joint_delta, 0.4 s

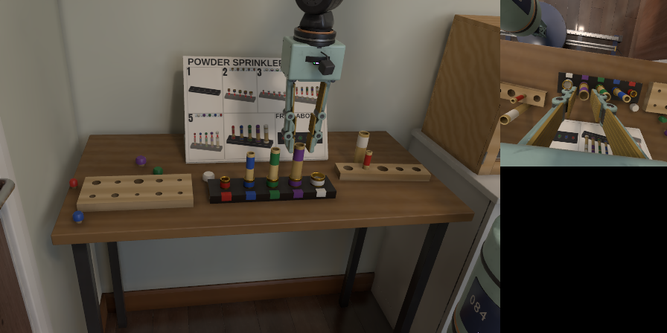R joints 39 20 126 0 35 51, 467 -359 945, 0 0 -100, 100 0 0, 38. Torso joints 20. Base. Camera 766 509 1368, -18 -86 -48, -98 17 6

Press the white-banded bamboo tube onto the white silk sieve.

R523459484500557478506 B500500500
